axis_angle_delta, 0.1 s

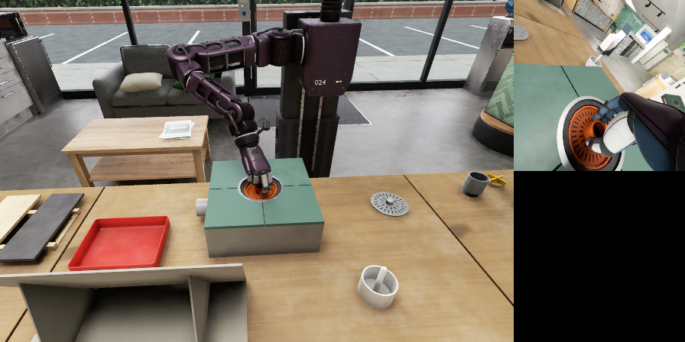R 431 -258 99, 0 0 -100, 93 37 0, 24, tips 13 21 104, 20 57 105, 5 59 105, -8 34 48, -18 35 43. Base. Camera 1027 -313 567, -82 6 -57, 8 100 -1

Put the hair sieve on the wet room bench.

position: -0.1 0.0 0.7; gripper: 0.9; thumb: 0.1 1.2 -0.3; index: -0.1 -0.6 -0.2; middle: 0.0 -0.8 -0.2; ring: -0.1 0.1 -0.1; little: 0.0 0.0 0.1
base: 0.0 0.0 0.0
